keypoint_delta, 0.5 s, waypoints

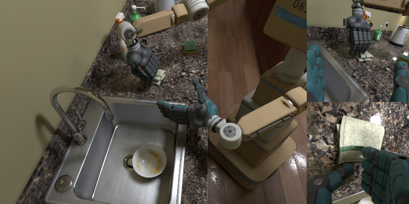R -88 730 781, 25 96 -9, 91 -27 -32, 16, tips 0 -22 180, 43 20 183, 14 20 183, -14 20 183, -43 20 183. L 65 659 569, -57 11 81, 78 -23 58, 156, tips 0 97 180, 43 -93 183, 14 -93 183, -14 -93 183, -43 -93 183. Camera 1650, -6 77 64, 100 8 0

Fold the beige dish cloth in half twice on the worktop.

R499513501505499499497501502t500500500i500500500m500500500r500500500l500500500 L500500500
